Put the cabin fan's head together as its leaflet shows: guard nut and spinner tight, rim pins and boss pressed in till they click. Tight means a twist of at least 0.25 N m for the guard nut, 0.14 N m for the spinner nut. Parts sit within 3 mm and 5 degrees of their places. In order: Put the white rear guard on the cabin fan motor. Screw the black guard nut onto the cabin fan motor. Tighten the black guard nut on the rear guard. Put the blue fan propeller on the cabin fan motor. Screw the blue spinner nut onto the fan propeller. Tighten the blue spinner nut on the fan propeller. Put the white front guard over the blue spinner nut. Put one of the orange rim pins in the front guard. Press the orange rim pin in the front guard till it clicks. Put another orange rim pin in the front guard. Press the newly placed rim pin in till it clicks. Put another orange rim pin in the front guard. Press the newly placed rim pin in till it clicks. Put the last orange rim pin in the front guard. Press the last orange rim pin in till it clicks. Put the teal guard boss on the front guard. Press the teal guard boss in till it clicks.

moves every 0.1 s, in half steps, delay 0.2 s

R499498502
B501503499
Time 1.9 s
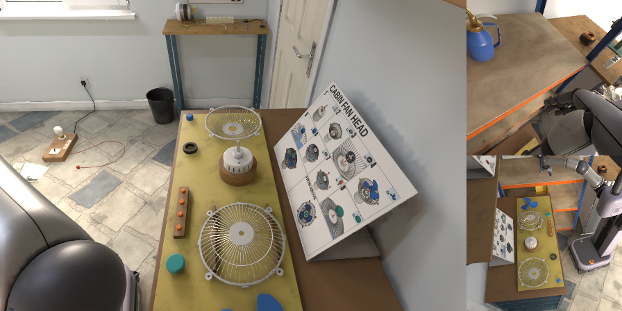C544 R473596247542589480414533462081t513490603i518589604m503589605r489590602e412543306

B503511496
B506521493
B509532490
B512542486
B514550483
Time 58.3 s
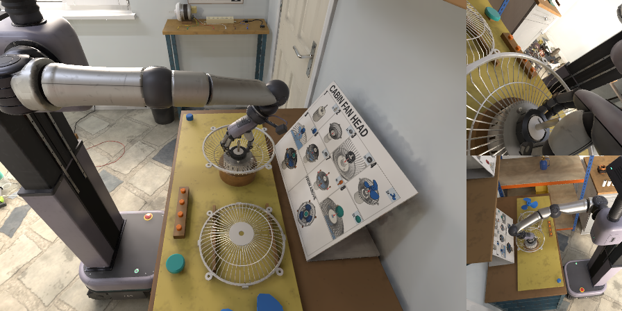C544 R508631392500600501400500493044t513510604i520566605m505566605r492536547e463571376

R498494499500632500500
R497494501500632500500
R497494501500634500500e452470364
R497494501501634498500
R497494501501634498500
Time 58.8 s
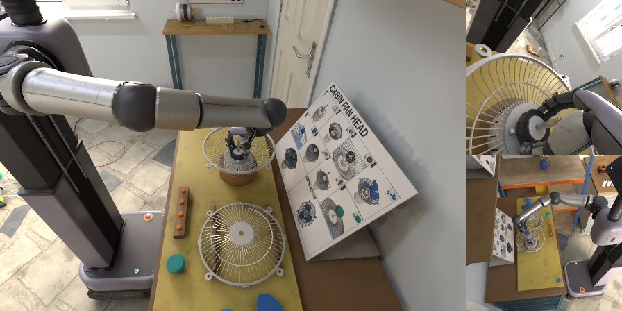C544 R508631392500600499440501580043t512510604i520566605m505567605r492536547e460567352

R497494501502632497500
R496494502502630497500
R494494506502626497500e476382510
R493496507503616499500e497348580
R493496507503606499500
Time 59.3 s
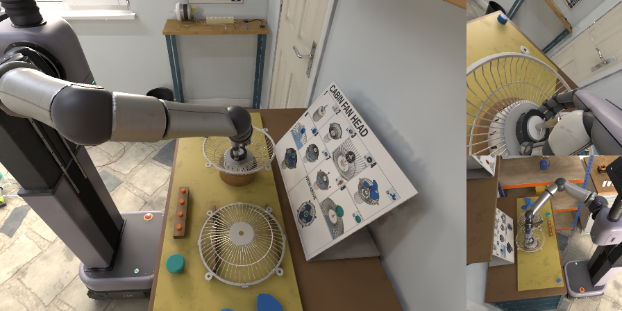C544 R508631392500600499535501594044t512510604i520566605m505566605r492536547e449557331

R496492499499588497500
R498492496498558496500t506512499i500497500
hold
R498494496
hold
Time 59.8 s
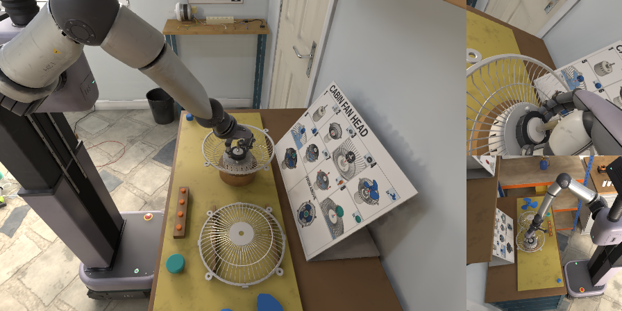C544 R508631392499600500586500552044t510509604i520565605m505566605r492536547e449529356

hold
R496494502498496499500t501506500i499496500m500497499
R496492502498494499500t499501500i500499500m500499500
R496492502500492500500t499499500i500501500m500501500
R496494502500486500500t499497500i500502500m500503500
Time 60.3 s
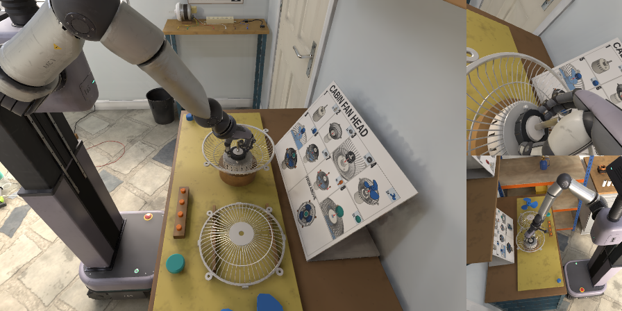C544 R508631392500600500586500551044t514509604i520566605m505566605r492536547e449528358

R494500506499454502500t500496500i500504500m500504500
R496502507499420502500t500494500i500507500m500507500r500499501e494612351
R501500498500394500500t500497500r500499504e491652349
R505496486501382498500r500499505
R502496487501376498500r500500506
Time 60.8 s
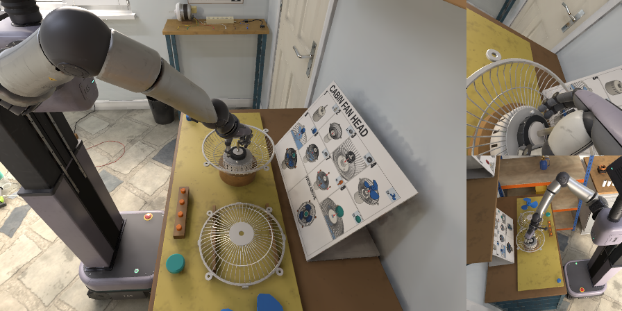C544 R507631394499600499565501576054t513505604i520572605m505572605r492535547e449536343

R499496494501374498500r500499505
R498498503503374499500
R498500503502372501500r500499502
R496500502502372501500
R496500502500372500500
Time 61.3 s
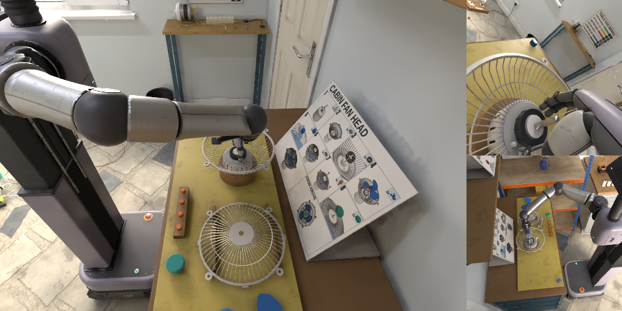C544 R508630391501600499477501597057t513504604i520574605m505574605r492534554e453561336

R495498504500374500500
R495498504499374502500
R495498504497374501500
R498496503497372501500
R498496503497372498500
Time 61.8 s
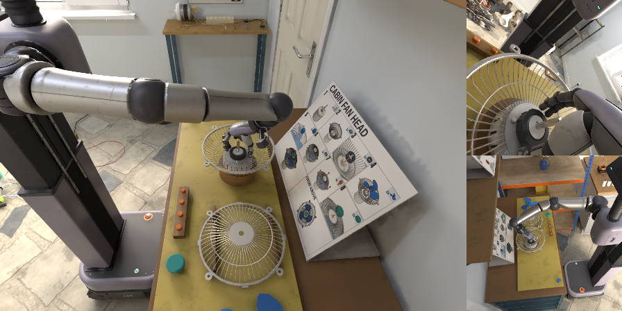C544 R508631391500600502407500537057t513504604i520574605m505574605r492534555e462570361

R499496502497372498500
R500496500497372498500e500452507
R498498499498376499500
R497498501497408501500
R497498501499450502500
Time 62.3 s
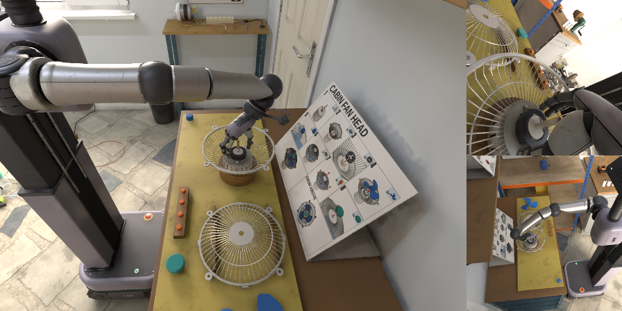C544 R508631392500600501417500445057t513504604i520574605m505574605r492534555e463568376

hold
hold
hold
R497502501
R497504501
hold
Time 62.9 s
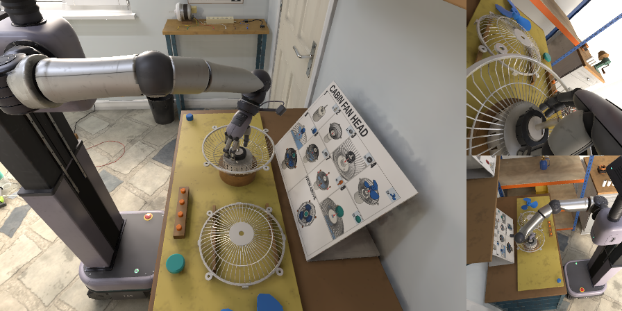C544 R508631392499600500438500422057t513504604i520574605m505574605r492534555e463562374

hold
hold
Rt500505500i500496500m500496500
Rt500506500i500495500m500495500
Ri500495500
Rt500505500i500495500m500495500
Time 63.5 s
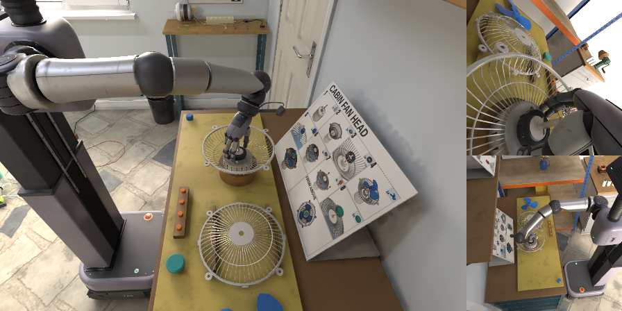C544 R508631392499600500438500422051t513507604i520571605m505571605r492534555e463563374

Rt500505500i500495500m500495500
Rt499500500i500495500m500495500
Rt500507500i500497500m500497499
Rt501522496i499490499m500490497r500500498
Rt503537490i498484497m500484495
Rt503540487i498481496m500482494r500500497
Rt503540486i498479495m500479493
Rr500500498
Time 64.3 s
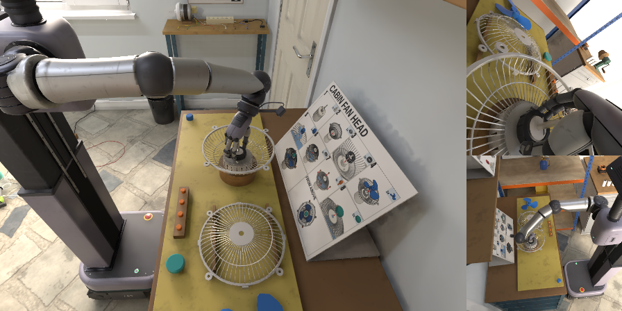C544 R508631392499600500438500422042t513512604i520566605m505567605r492534554e463563374

Rr500500498
Rr500500498
hold
Rr500500498
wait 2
Rt503539485r500501499
hold
R496498499
hold
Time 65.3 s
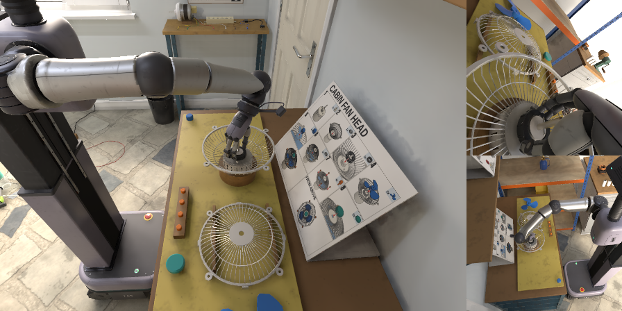C544 R508631392499600500438500422041t514513605i521566605m505567605r492535548e463563374

Rr499501499
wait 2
R497500501500508500500
R497506501500522500500
R497512501500534500500
R497518501500540500500
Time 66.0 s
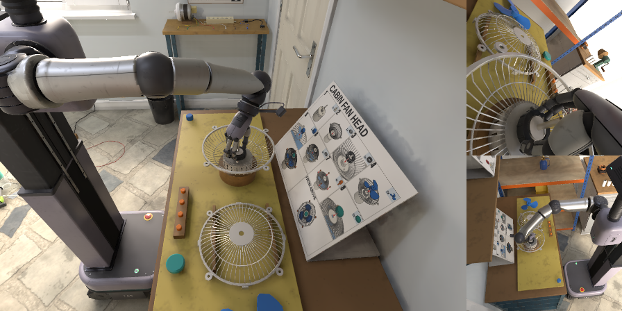C544 R508631392499600500436500423041t513512604i521566605m505566605r491536547e463563374

R496522502500542500500
R496524502500542500500
R496524502500542500500
R498524503500542500500
R498524503502542501500
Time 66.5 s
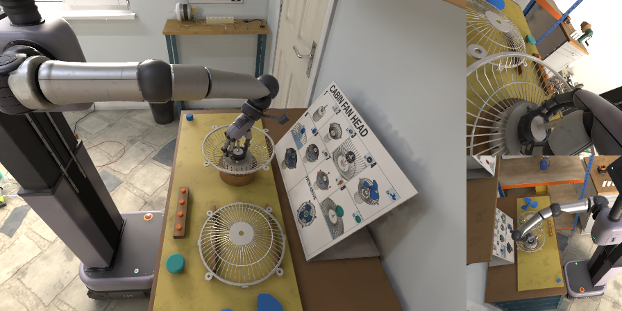C544 R507632391500600500414500449041t512511604i521564605m505565604r491536547e463569377

R498524503502544501500
R499526504502544501500
R499526504500544500500
R499524504500542500500
R501524503500542500500
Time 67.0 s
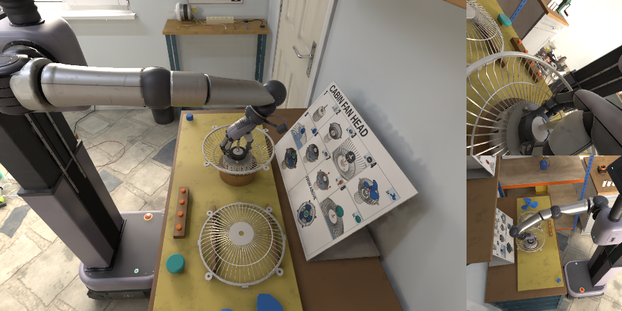C544 R507633391500600500403500476041t512511604i521564605m505565604r491536547e462572378

R501526503502542501500
R501526503500544500500
R501526503500544500500
R501524503500544500500
R502524504500542500500
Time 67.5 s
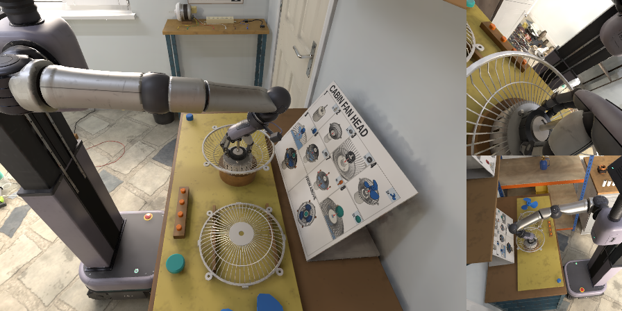C544 R507633391500600500400500507041t512511604i521563605m505565604r491536547e462574375

R502526504500542500500
R502526504500544500500
R502526504500544500500
R502526504500536500500
R504526505500522500500
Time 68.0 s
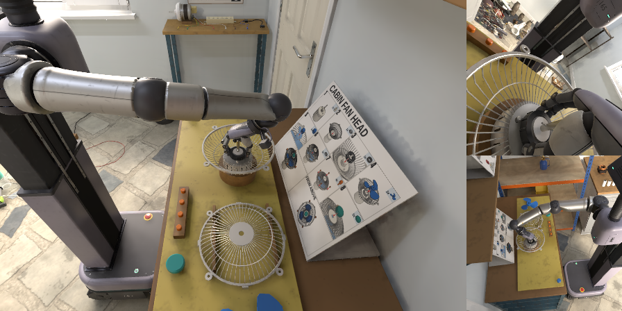C544 R507633391500600500408500538040t509511604i521563604m506565604r491536547e462572367

hold
hold
hold
R506514506500500500500t505522496i498492498m499490498
R504522508t500501500i500499500m500499500
R504518508t500499500i500501500m500501500
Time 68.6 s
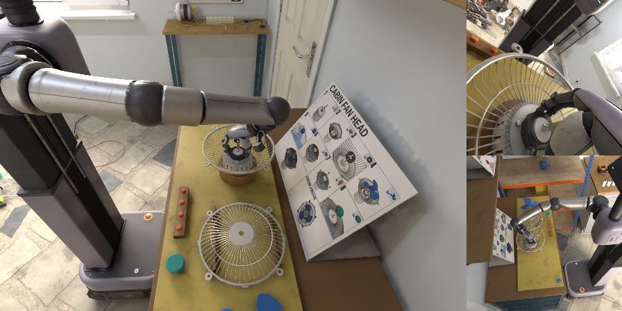C544 R507633391500600501413500549040t505512603i522562604m507566604r491536547e462571361

R503510507t500497500i500502500m500502500
R504494505500502500500t500497500i499504501m500503501
R504480505500504500500t502491500i499509501m500508501r500499502
R502478504t505491501i499512501m499511501r500499504
R498482503t506496501i498511500m499507500r500499504
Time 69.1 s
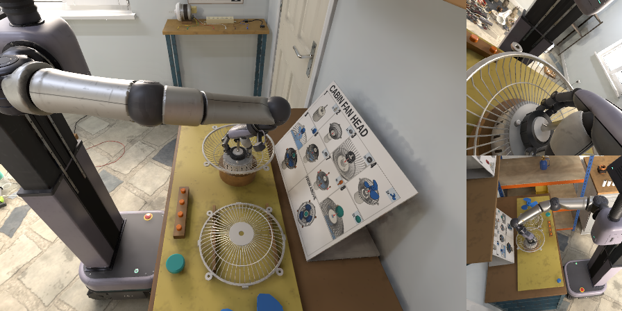C544 R507633391500600501413500549045t505509603i523565604m507569604r491536547e462571361

Rt505501501i498505500m499501500r501499505
Rt503503500i498499500m499497500r501499504
Rt502502500r500500504
Rr500500502
Ri500499500m500499500
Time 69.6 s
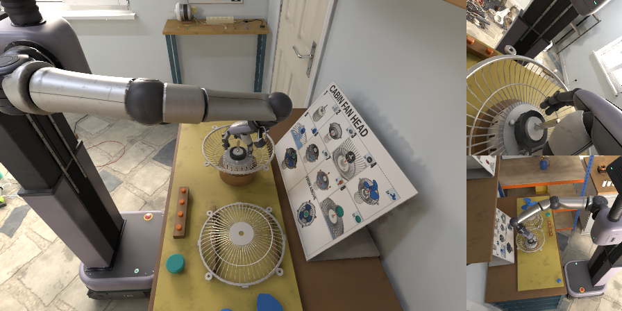C544 R507630392500600501413500550061t511503604i520577605m506576605r492534553e462569360

R497488501
R497472501
R498448496500494500500
R499428487500484500500
R501418460498460496500
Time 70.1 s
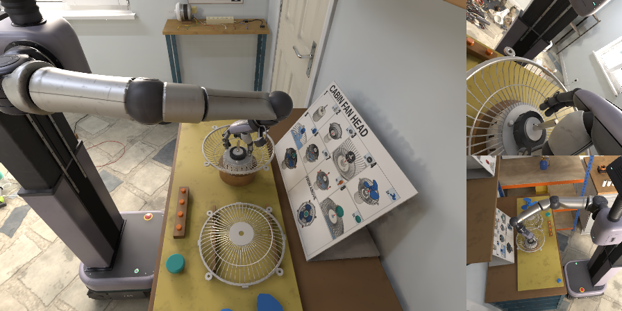C544 R507629391500600501413500550058t512504604i520574605m505574605r492534555e462568359

R501422423496428492500
R500440389490402486500
R498464366483388479500
R500484353476384474500
R499496347470382473500
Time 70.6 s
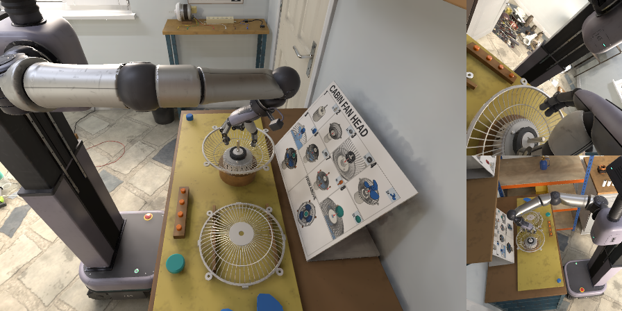C544 R508613377507600499400507507058t512504604i520574605m505574605r492534555e460556354

R499500347465382477500
R501500349460384480500
R502500350462384489500
R504498351467384507500
R505498349473384523500
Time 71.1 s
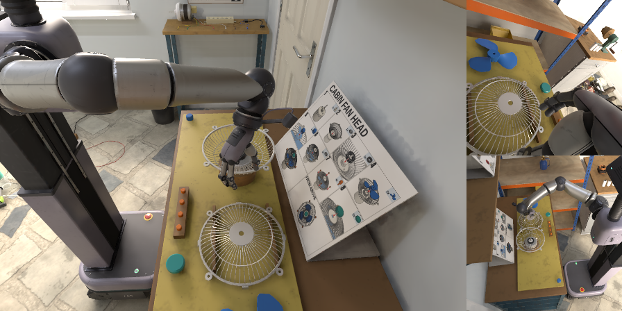C544 R510612346528596492428515432058t512504604i520574605m505574605r492534555e450548336

R508498349477384535500
R509500347483382539500
R509502347489382538500
R507518353494384534500
R506548366497392527500
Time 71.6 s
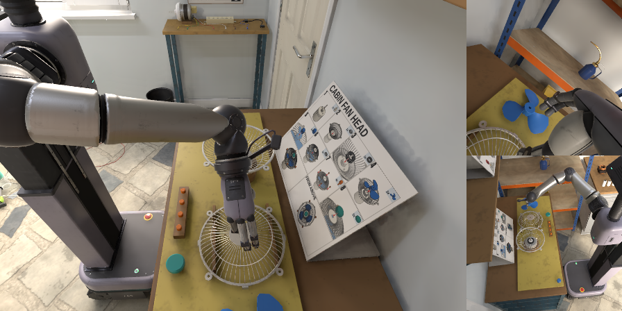C544 R512611310515599498516495401058t512504604i520574605m505574605r492534555e429548314

R504578390499408516500
R504598418498430506500
R504600445497450501500
R500592464498464499500
R500572478499476497500
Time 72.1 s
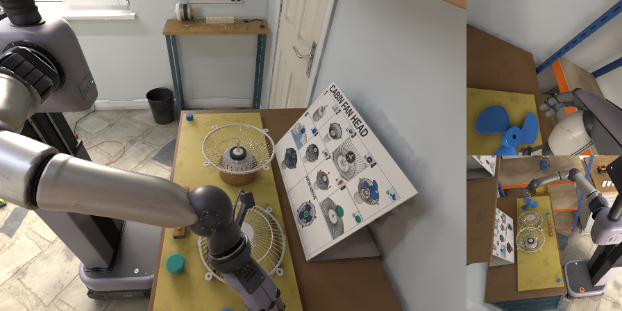C544 R513625285499600501576501435058t512504604i520574605m505574605r492534555e425558310

R498552489
R498532496
hold
R499504502
hold
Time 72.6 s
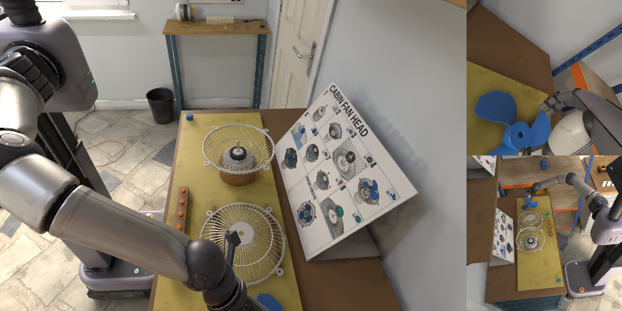C544 R514638281500600501584501446058t512504604i520574605m505574605r492534555e428563311

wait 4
R499498504
hold
hold
hold
R499508502t501504500i500496500m500496500
R499518502t501509500i500495500
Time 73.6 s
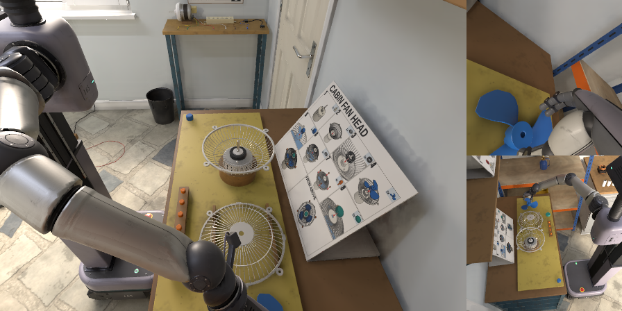C544 R514639281500600501584500446058t512504604i520574605m505574605r492534555e428563311

R498530503499498502500t500504500i500497500m500497500
R498534503t500511500i500494500m500495500r500500499
R498534503t500498500i500501500m500499500r500500501
R499530502i500501500
R499522502m500502500r500500501
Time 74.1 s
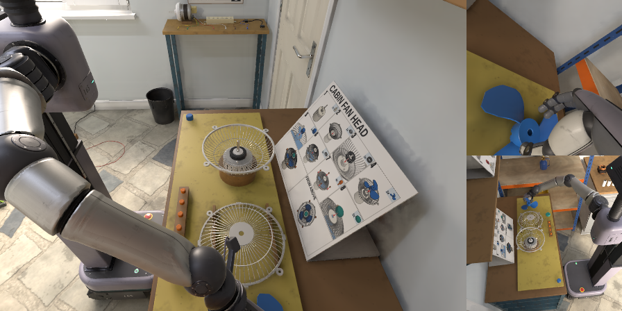C544 R514645281499600500585501447043t513513604i520568605m505569605r492534555e431566312

R499516502
hold
hold
hold
R498498503t500505500i500496500m500496500
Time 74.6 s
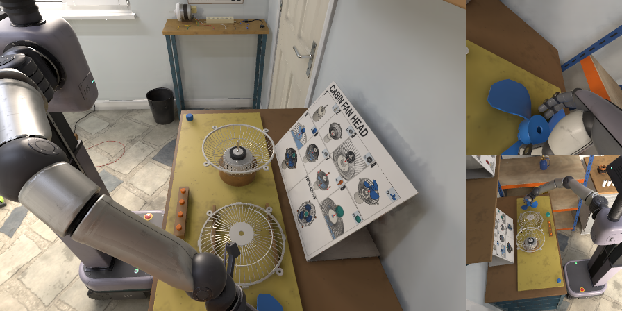C544 R514649281499600500585501447050t513508604i520570605m505570605r492534556e432568313

Rt500506500i500495500m500495500
Ri500495500m500495500
Rt500505500i500495500m500495500
Rt500504500i500495500m500495500
Rt500504500i500495500m500495500
Rt500499500i500495500m499500500
Ri500495500m500501500
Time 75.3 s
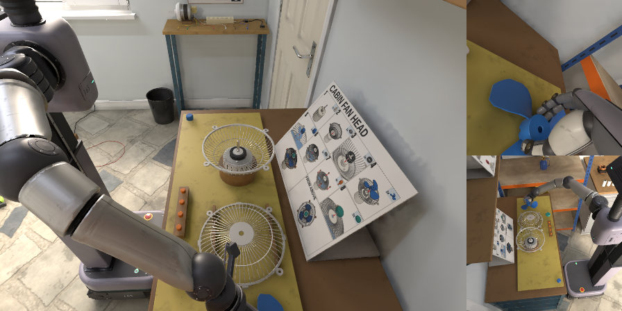C544 R514649281499600500585501447036t513515604i520563605m505563605r492534556e432568313

Rt500501500i501500500m500499500
Rt500507499i500499499m500496499r500500499
Rt501512498i499498499m500494498r500500497
Rt500508499i499497499m500496499
R499496502t500508499i499496500m500495499
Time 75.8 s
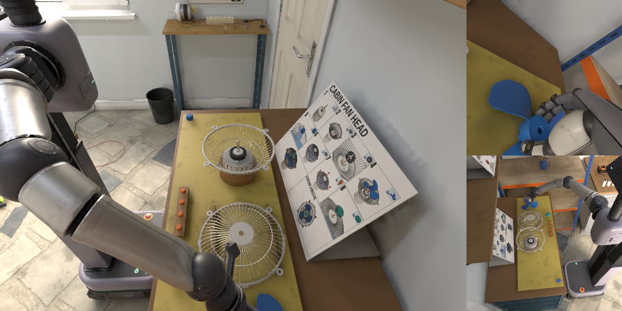C544 R514649281499600500585501447035t513514604i520560605m505563605r492534556e432568313

R499486502t500508499r500500498
R498474503t500509499i500495499r500500498
R497456508t500510499m500494499r500500498
R497442515r500500498
R498426532500502500500r500500498
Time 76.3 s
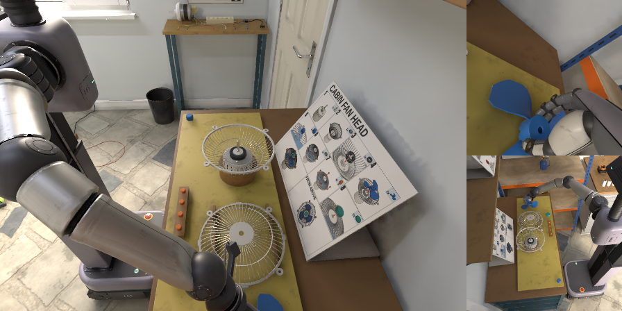C544 R514647281499600500585501447033t513515604i520559605m505562605r492534552e432567313

R496414548t501511498r500500498
R496404563m500494498r500501498
R495398572500502500500t501513498i499495499r500501498
R496398574m500493498
R495400579500504500500r500501499
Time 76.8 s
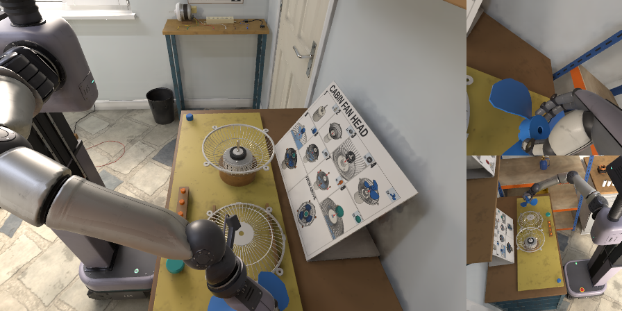C544 R514632288500600500584500446032t513515605i520559605m505562606r492534549e425559309

R496416592500504500500
R495438605500504500500e496482502
R496464618500504500500
R494482624500504500500
R496494628500504500500
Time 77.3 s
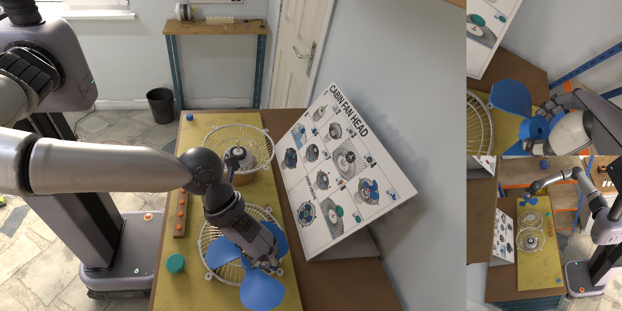C544 R513613306500600500583500444032t513516605i520559605m505562605r492535547e419553308

R493498628500504500500
R493500628500504500500
R493498628500504500500
R495498629500504500500
R493498628502504501500e559474556
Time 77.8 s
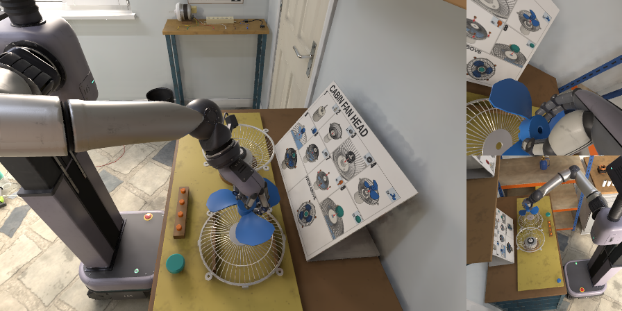C544 R511611333501600500581499441032t513516605i520559605m505562605r492536547e427547313

R495498629500504500500e560478562
R493500628500504500500
R493498628500504500500
R494498626500504500500
R494498619500504500500
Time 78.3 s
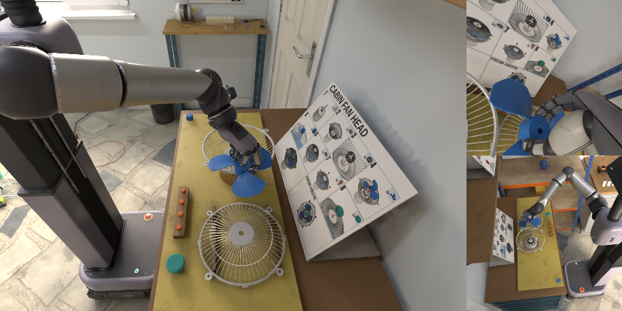C544 R510611361500600499579499439032t513516605i520559605m505562605r492536547e439540327

R494500609
R493502592502502501500
R494504573
R495512547500502500500
R498516525
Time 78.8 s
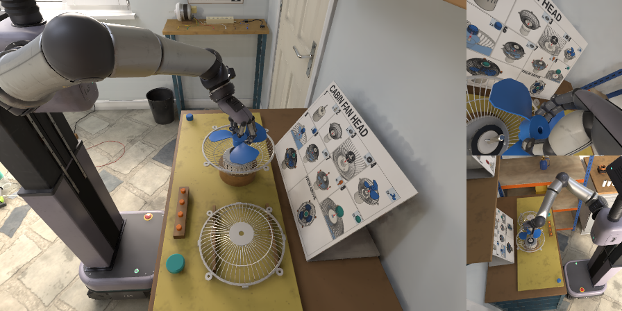C544 R509611386500600499577499437032t513516605i520559605m505562605r492536547e450537344

hold
hold
hold
hold
R499500502499500502500
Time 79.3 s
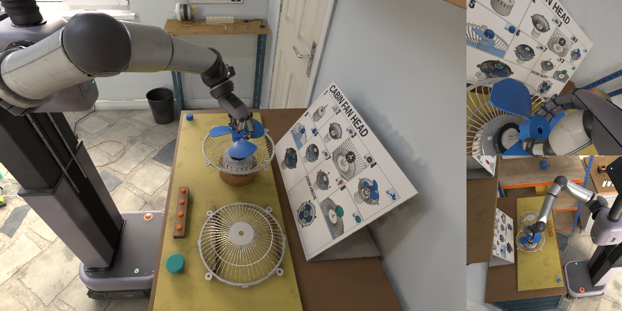C544 R508614392500600500577500436032t513516605i520559605m505562605r492536547e453538349

R501504503498500503500
R501508503497500505500
R501510503497500505500
R498512503
R499516502
R497518501
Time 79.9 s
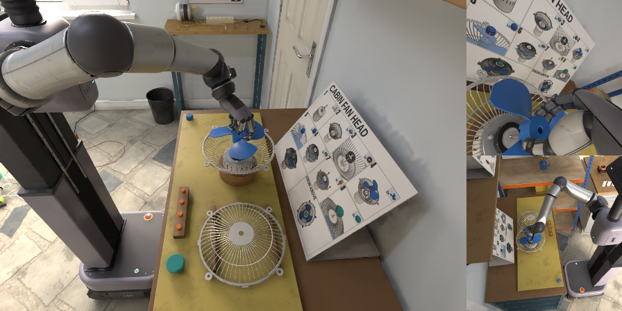C544 R509615392498600498577501436032t513516605i520559605m505562605r492536547e453539350

R497518501
R497518501
R500520500
R500518500
R499516502
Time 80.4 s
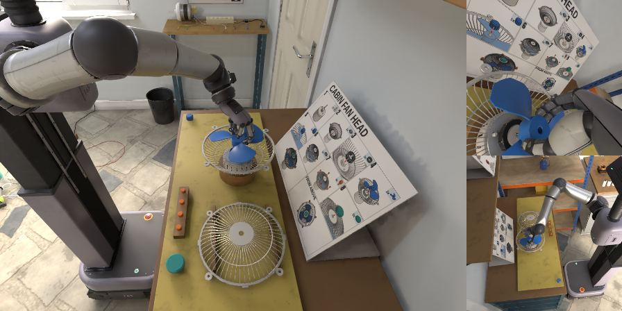C544 R508619392497600498577501436032t513515605i520559605m505561605r492536547e454541351

R499516502
R499514502
R500512500
R500510500
hold
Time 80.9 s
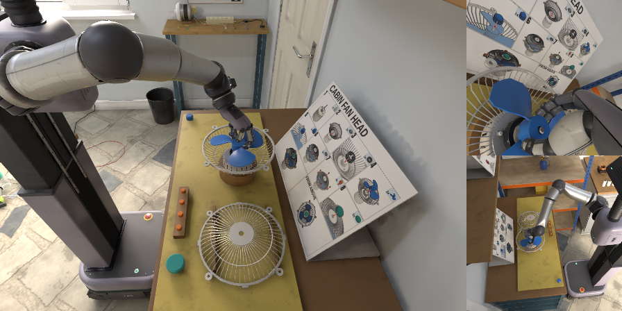C544 R509623392497600498577501436032t513515605i520559605m505561605r492536547e455543352

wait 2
Rt500510498i500497500m500495499
Rt500504500i500499500m500498500
Rt500499500i500501500m500501500
Rt500498500i500502500m500502500
Rt500497500i500504500m500504500
Rt500496500i500505500m500505500
Rt500492500i500510500m500509500r500499503
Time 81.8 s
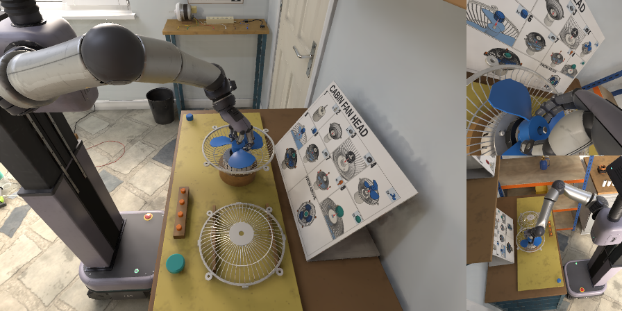C544 R509624392497600498577501436036t513512605i520560605m505563605r492536547e456543352

R496498502t500495500i500509500m500507500r500499504
Rr500499505
Rr500499505
R499498502t500501500
Rr500500503
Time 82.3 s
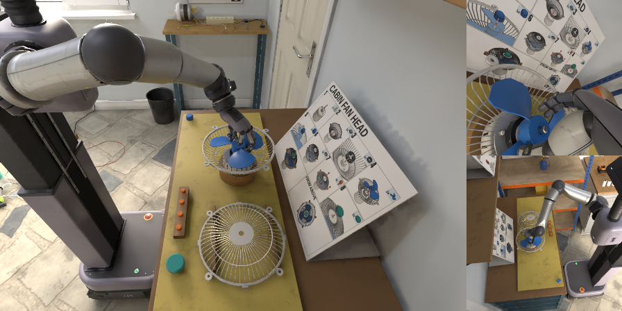C544 R509624392497600498577501436052t513506605i520571605m505572606r492534552e456543352

R499494502
R499480502r500500501
R498460503500504500500
R496442507501522498500e495482504
R489434512502546497500
R472448539507576490500
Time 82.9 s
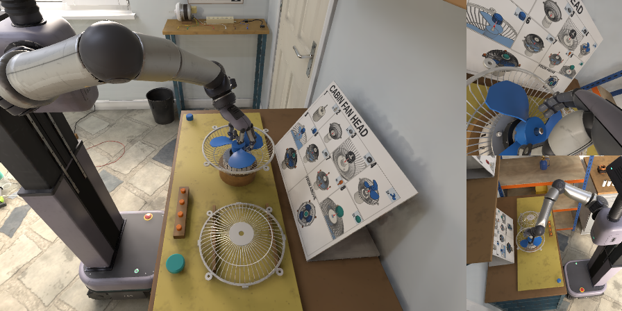C544 R509620392497600498576501435052t513507605i520571605m505572606r492534556e455541352

R450466570516596484500
R429484602525606478500
R416494617532608478500
R411498626538606480500
R411500626542606485500
